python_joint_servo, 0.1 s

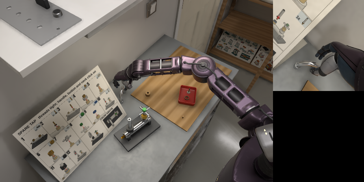R joints 100 21 -118 57 -88 41 -147, 694 -121 91, 0 0 -100, 99 14 0, 33, tips 12 17 105, 20 62 105, 5 62 105, -8 33 56, -18 32 50. Torso joints 691. Base. Camera 193 365 965, 39 -47 -79, -78 -63 -1
arm.servo_j([1.738, 0.373, -2.068, 0.992, -1.541, 0.722, -2.561])
arm.gripper.move(0.033)
arm.move_thumb(0.012, 0.017, 0.105)
arm.move_index(0.020, 0.062, 0.105)
arm.move_middle(0.005, 0.062, 0.105)
arm.move_ring(-0.008, 0.033, 0.056)
arm.move_little(-0.018, 0.032, 0.050)
torso.move(0.691)
base.move(0.000, 0.000, 0.000)

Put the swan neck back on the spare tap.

arm.servo_j([1.712, 0.372, -2.075, 0.988, -1.559, 0.697, -2.548])
arm.gripper.move(0.030)
arm.move_thumb(0.012, 0.018, 0.105)
arm.move_index(0.020, 0.060, 0.105)
arm.move_middle(0.005, 0.060, 0.105)
arm.move_little(-0.018, 0.032, 0.049)
